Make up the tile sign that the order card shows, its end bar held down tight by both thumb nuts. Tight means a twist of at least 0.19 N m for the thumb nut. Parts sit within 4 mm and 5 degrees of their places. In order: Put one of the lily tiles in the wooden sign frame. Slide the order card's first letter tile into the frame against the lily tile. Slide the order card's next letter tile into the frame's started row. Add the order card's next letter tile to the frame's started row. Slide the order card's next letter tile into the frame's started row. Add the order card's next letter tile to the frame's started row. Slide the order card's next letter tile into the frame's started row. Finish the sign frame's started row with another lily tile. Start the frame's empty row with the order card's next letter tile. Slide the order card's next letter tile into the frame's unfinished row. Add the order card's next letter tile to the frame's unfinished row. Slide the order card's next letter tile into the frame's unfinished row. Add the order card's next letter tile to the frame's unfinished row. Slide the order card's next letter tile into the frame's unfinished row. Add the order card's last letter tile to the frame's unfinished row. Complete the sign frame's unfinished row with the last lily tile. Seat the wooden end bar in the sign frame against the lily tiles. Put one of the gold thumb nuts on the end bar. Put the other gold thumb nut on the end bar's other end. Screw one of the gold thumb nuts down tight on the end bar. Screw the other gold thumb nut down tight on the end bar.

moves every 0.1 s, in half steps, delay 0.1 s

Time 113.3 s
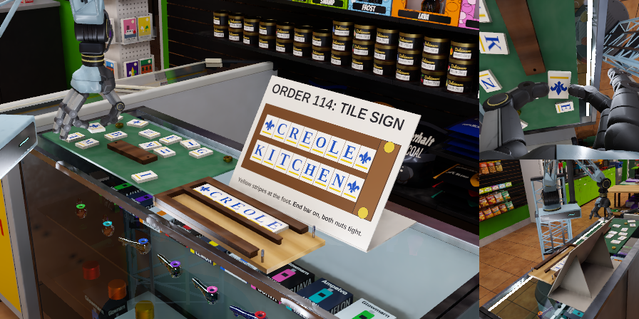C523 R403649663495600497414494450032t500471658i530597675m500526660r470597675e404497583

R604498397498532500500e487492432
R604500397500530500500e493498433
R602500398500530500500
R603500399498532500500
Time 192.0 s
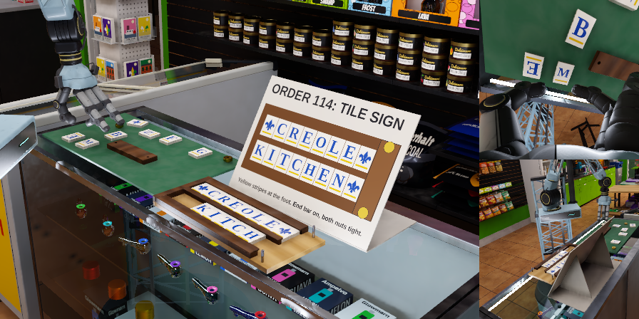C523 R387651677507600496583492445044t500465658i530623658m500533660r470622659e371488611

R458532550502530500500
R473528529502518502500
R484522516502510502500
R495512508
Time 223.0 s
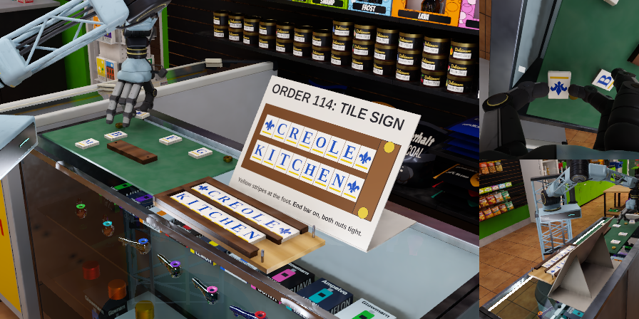C523 R424655713497600494452493412032t500471658i530601673m500526660r470601673e445549611

R551470401500528502500e507466396
R561480386500532502500e504466386
R564488376498536502500e497466379
R564492370498538502500e491468378
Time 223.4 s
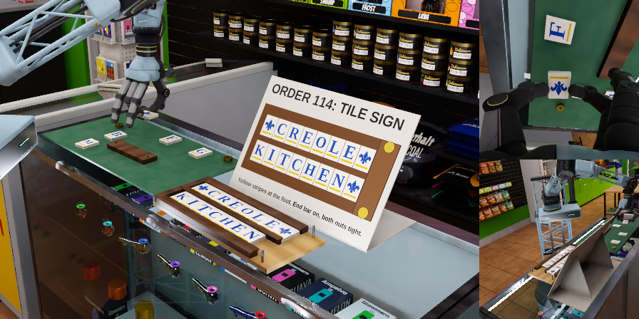C523 R435649693496600495436494423032t500471658i530598675m500526660r470598674e445541591

R567496368498538502500e485472378
R569498369498538500500e481474381
R566500370498538500500
R566500370500538500500
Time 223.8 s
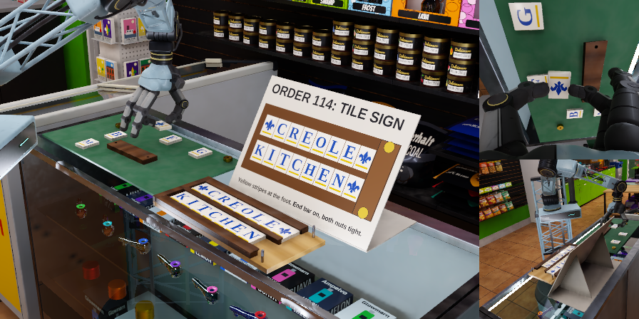C523 R448648666494600496418493443032t500471658i530598675m500526660r470598674e442535566

R566500370500538502500
R567500368498538502500e463486399
R567500368498538500500e462490405
R566500370498536500500e459492411
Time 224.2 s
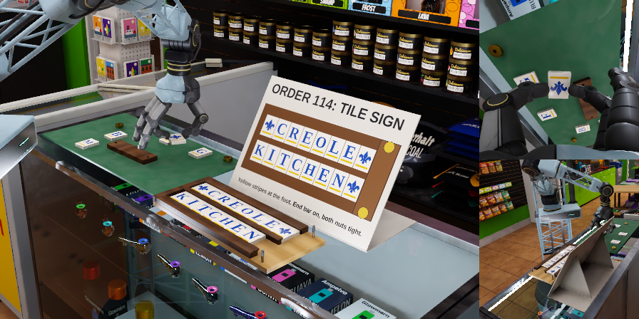C523 R461648640493600498406492467032t500471658i530598675m500526660r470598674e435531544

R566498370498536500500e458492419
R566500370498538500500
R566500370500538500500
R566500370500538500500
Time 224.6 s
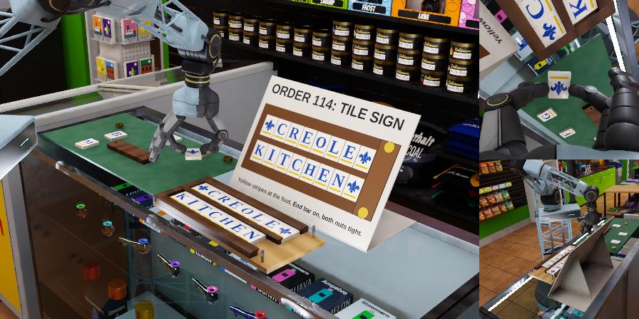C523 R475648614492600500401492493032t500471658i530598675m500526660r470598674e426529527

R566500370498538500500e466506440
R568498371498538500500
R566500370498538500500r500499501
R566500370500538500500
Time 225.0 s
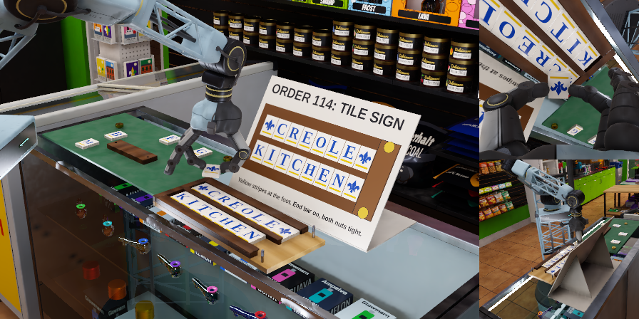C523 R488648587492600502402492519032t500471658i530598675m500526660r470598674e419530514

R566500370500538500500e480516458
R568500371498538500500e486522460
R567500368498538500500
R566500372498538500500
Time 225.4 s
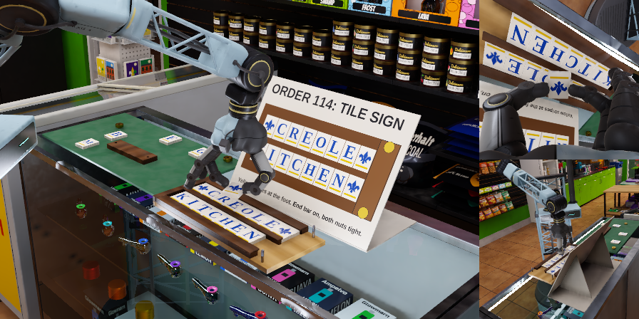C523 R502648561492600504411491544032t500471658i530598675m500526660r470597675e415534505

R566500374498536498500
R563504382498534498500e505532476
R556510393498530498500
R546520410498526500500
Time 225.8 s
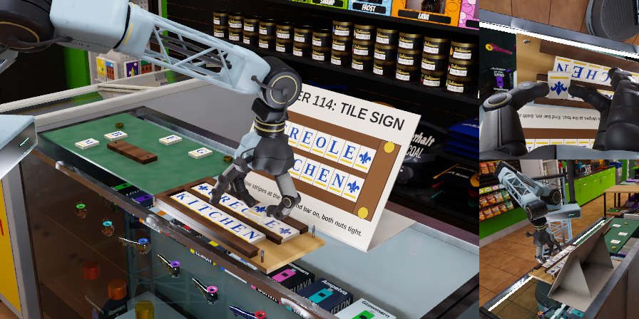C523 R514649536493600506425491565032t500471658i530598675m500526660r470597675e415539499

R536528431498520500500
R525530454498514500500
R515526471498508498500
R507516487498504498500
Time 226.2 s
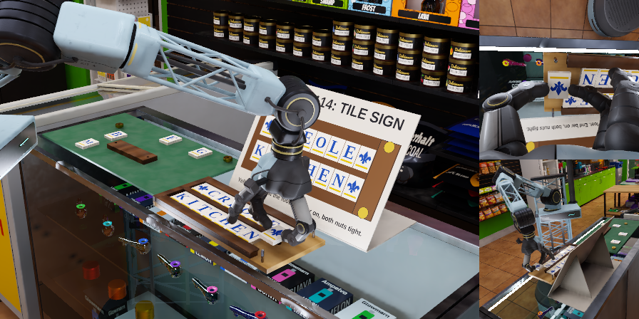C523 R521654523493600507434490575032t500471658i530598675m500526660r470597675e418546497

R502508496
hold
hold
hold
hold
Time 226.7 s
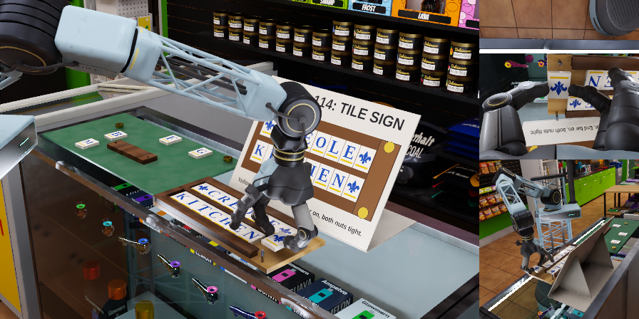C523 R522656521494600506435491575032t500471658i530598675m500526660r470597675e418548497

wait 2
R502520498506500505500r500501500
R502538496511500509500i500502499m500496499r500502499
R502546496t500503499i500503498r500503498
R500532500506500503500i500505497r500504498
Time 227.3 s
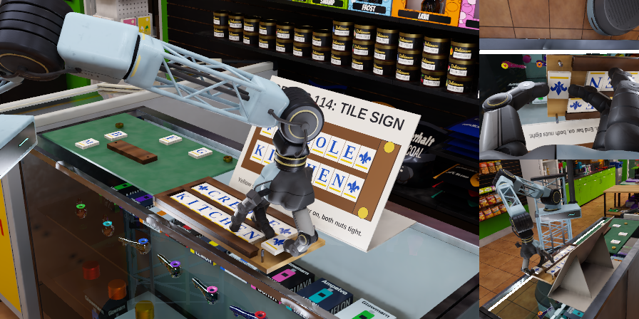C523 R522659521491599510435487575032t500471658i530598675m500526660r470598675e420552496

R495516508i500504498r500504498
R493512509i500503498r500503498
R486508517i500502499r500502499e494494497
R482506522i500501499r500501499e490490497
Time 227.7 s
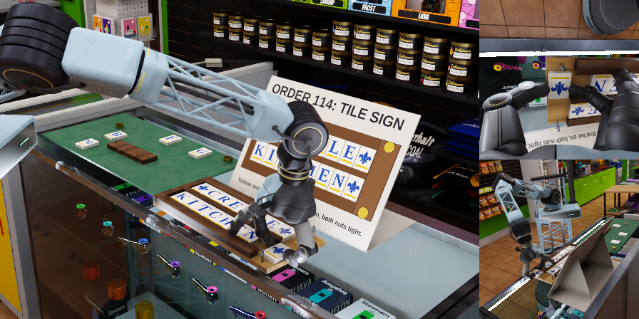C523 R521663521489599513435483574032t500471657i530605671m500527661r470605671e421555495

R486504517e494490499
R493504507e498490502
Ri500501500r500501500e500496500
hold
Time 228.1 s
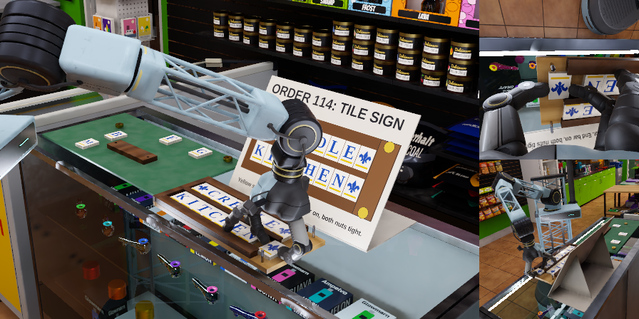C523 R519663524490599513435483574032t500471657i530606670m500527661r470606670e420554494

R498504502498500500500
hold
Rt500501500m500498499
R495500506500500500500t500501500m500499500
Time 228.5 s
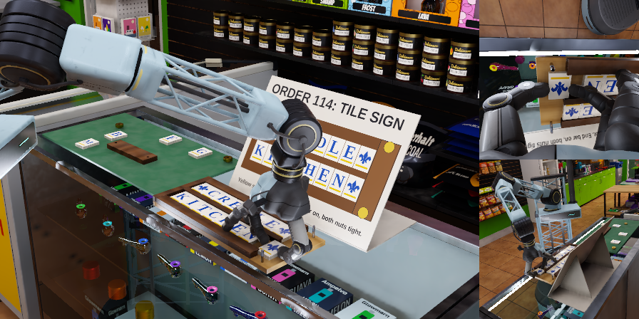C523 R519663524489599513435484575032t500471657i530608669m500527661r470608669e420554494

R491498509t500499500m500501500
R489496513500500500500
R482496520t500498500m500502500
R472498531t500498500m500502500
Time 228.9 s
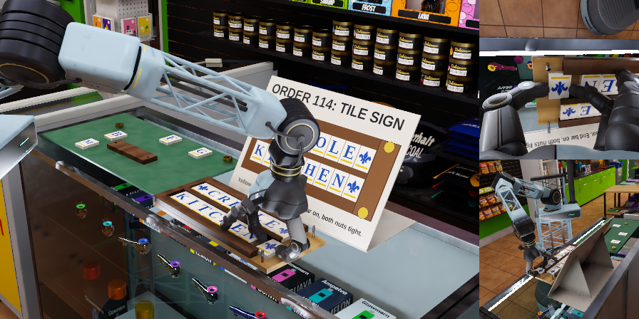C523 R518663526489599513435483575033t500471657i530608670m500527661r470607670e419553494

R468498533t500494500i500501499m500506500r500501499
R473498529t500493501i500509494m500505499r500509494
R482500520502500502500i500513491r500513491
Ri500513491m500501499r500513490
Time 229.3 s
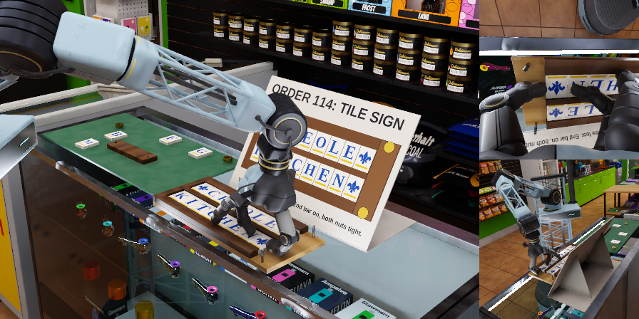C523 R513663532490599512435484575043t500465658i530610668m500532661r470609668e417549495

Ri500509493r500509493
hold
Rt500503500i500503497r500503498
Rt500504500
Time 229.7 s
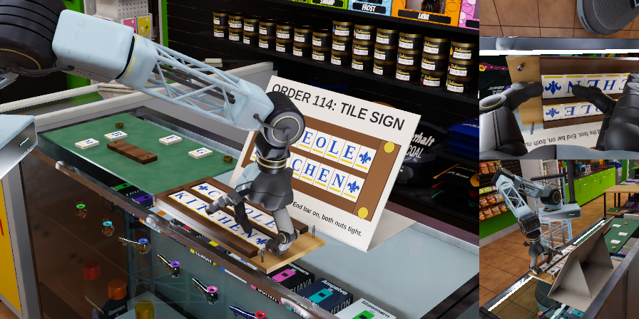C523 R512662533489599513436483575049t500461658i530623658m500533660r470624658e417548495

Rt500505500
Rt500506500i500503497r500502498
hold
R498502504t500504503i500505496m500503502
R497490506t500503504m500504503
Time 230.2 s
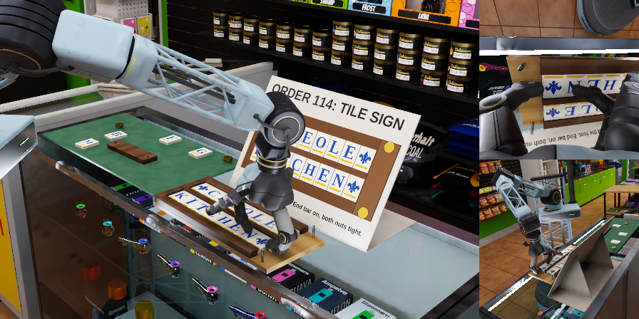C523 R512662532489599513436483575048t500461658i530621660m500533660r470623659e417548495

R495476506i500503497
R491462513500502500500
R484452522500506500500e481470504
R471452541500512500500t500502499
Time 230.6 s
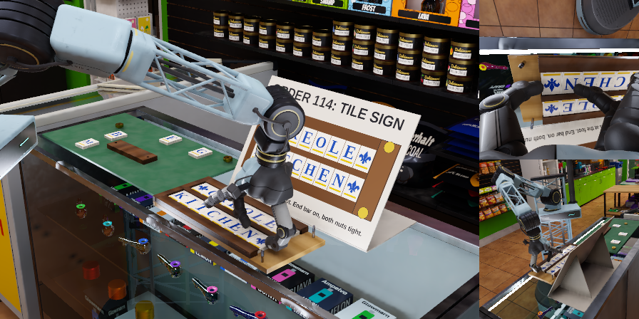C523 R511658533489599513436483575052t500461663i530625656m500536663r470623659e415545496

R462458556500518500500t500499498
R448468575498524500500i500499501
R436476592498530498500
R427490603498536498500
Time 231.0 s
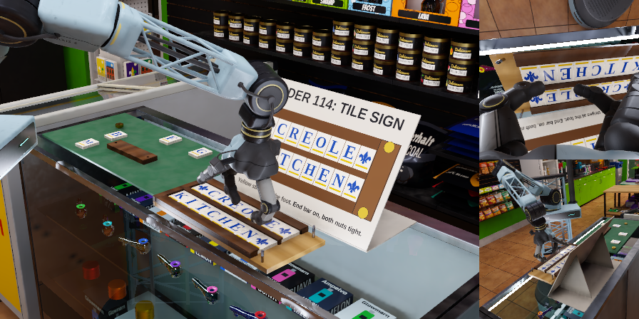C523 R504650544491599513445484582050t500463661i530625656m500536663r470623659e410535499

R422496608498538500500t500499500e475430550
R421498614498538500500e480434558
R421498614498538500500
R419500614498538500500
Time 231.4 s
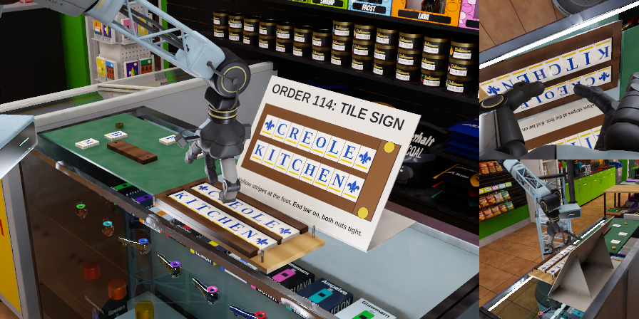C523 R489648566496599513468487594051t500462661i530624657m500536663r470623659e405520510

R419500614498538500500
R421500614498538500500
R421498614498538500500
R421498612498538500500
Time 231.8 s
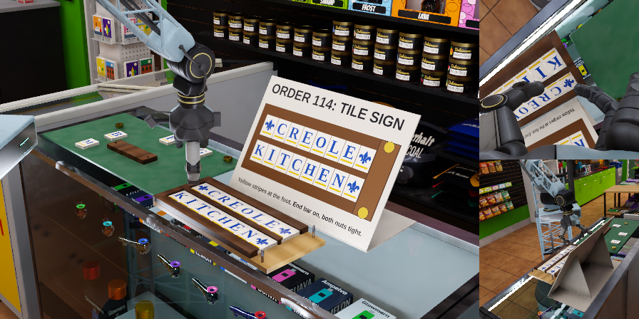C523 R473648589500599511495489599052t500462661i530624657m500536663r470623659e401506528

R421498612498538502500
R426500607498538502500e488466595
R431500601498534502500e488472589
R433500595498532502500e487478583
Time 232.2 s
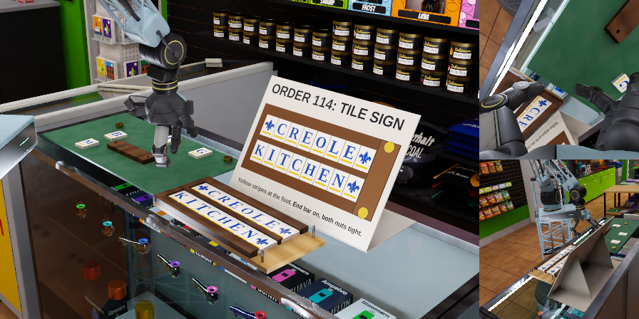C523 R456649614503600508525492596052t500462661i530624657m500536663r470623659e398495554

R436498594498532502500e490486571
R436498592498530502500e493490566
R440498588498530502500e493490568
R440500588498530502500e492492570
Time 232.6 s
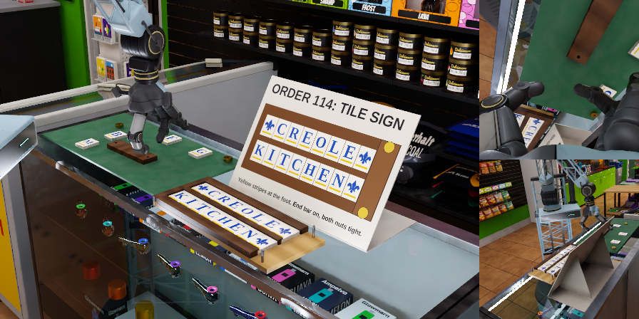C523 R445648631503600506543494590052t500462661i530624657m500536663r470623659e396493565

R440508586498528502500e508504557
R443518584500528502500e532518542
R452528571500524502500e542524539
R462532558500520500500e533520546
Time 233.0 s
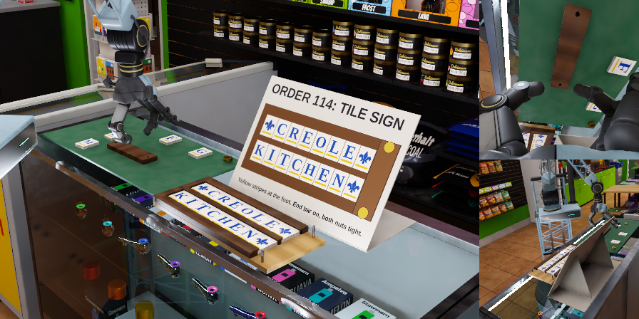C523 R433650649503600503561496579052t500462661i530624657m500536663r470623659e398493578

R472530539500514500500e520514542
R481522524
R493514509
hold
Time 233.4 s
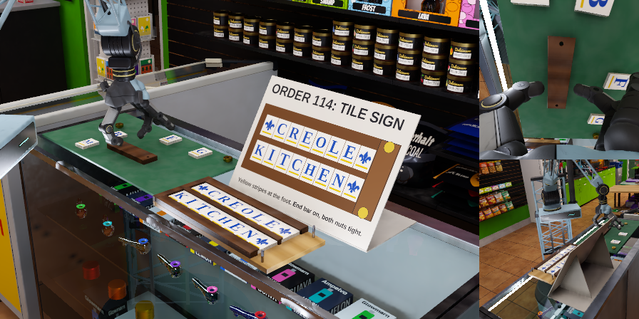C523 R426656658503600502569496572052t500462661i530624657m500536663r470623659e403497586

R500500500500502500500
hold
R500500500500500500500
hold
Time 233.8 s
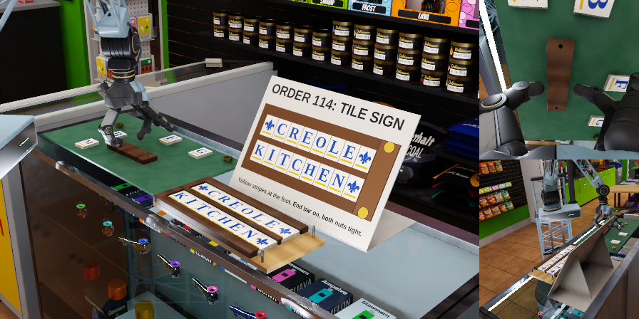C523 R426657658503600502570497571052t500462661i530624657m500536663r470623659e403497587

hold
R498506500
R494516501500502500500
R496522502
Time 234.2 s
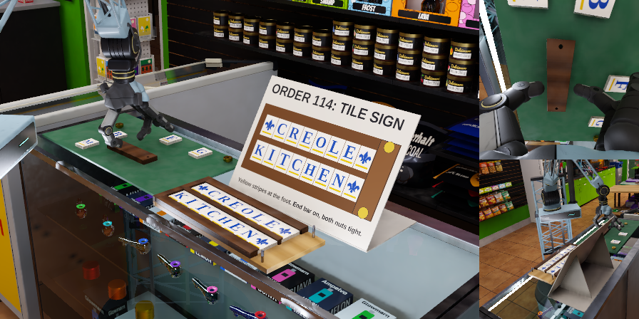C523 R426657658503600502570496572052t500462661i530624657m500536663r470623659e403497587

R498522500
R500520498
R498516500
R500510500
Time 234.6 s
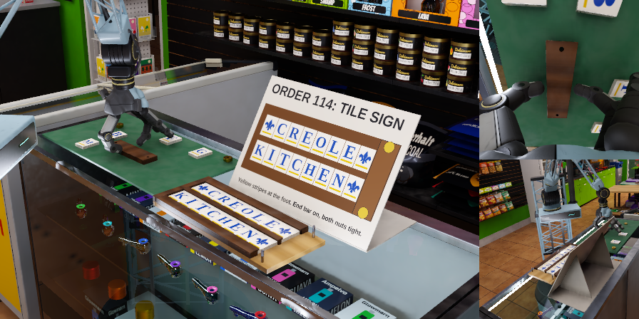C523 R425662658502600502570497571052t500462661i530624657m500536663r470623659e406499590

hold
hold
Rt500502497m500498497r500502498
Rt500505497m500495497
hold
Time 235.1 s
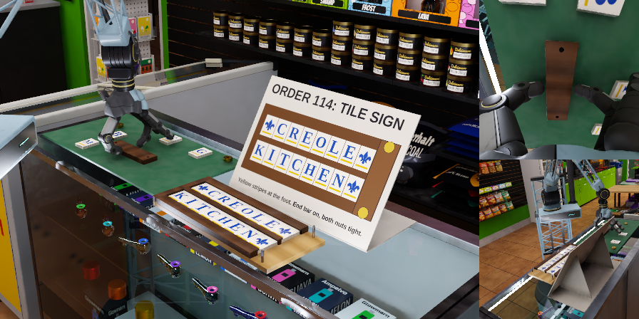C523 R426663658503600502570497571049t500463660i530624657m500535661r470623659e406500591

Rm500496499
Rm500495500
Rt500501500m500495500
Rt500503500m500495500
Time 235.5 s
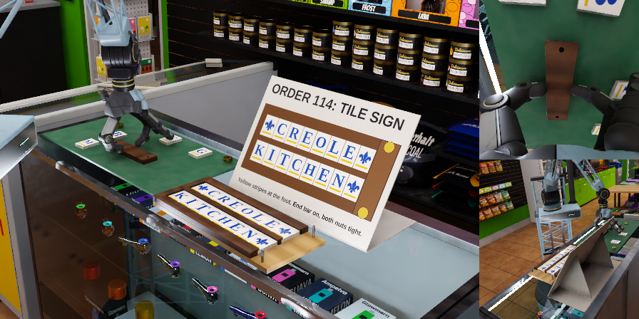C523 R426663658503600502570497571040t500466658i530624657m500530660r470622659e406500591

Rt500501500m500499500
Rt500503499i500498501m500497498r500501499
Rt500504499i500493506m500495498r500497502
Ri500493506r500494505
Rt500504499i500492506m500494498r500494505
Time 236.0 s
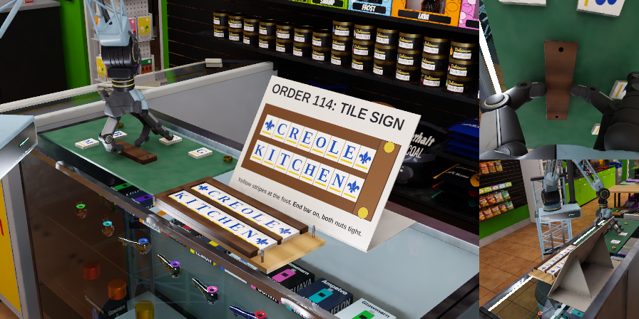C523 R425663658503600502570497571039t500467658i530621660m500529660r470618663e406500591

Ri500492506r500496503
Ri500492506r500497502
Ri500492505
Ri500492505r500497502
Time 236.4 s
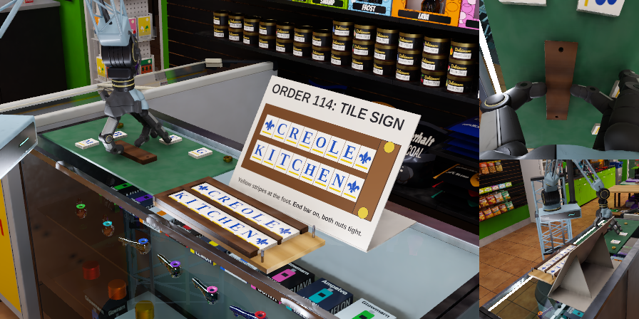C523 R425663658503600502570497571039t500467658i530610669m500529660r470612667e406500591

R500492500r500496503
R500478500i500494503
R503464494
R509454487500498500500i500496502r500501499
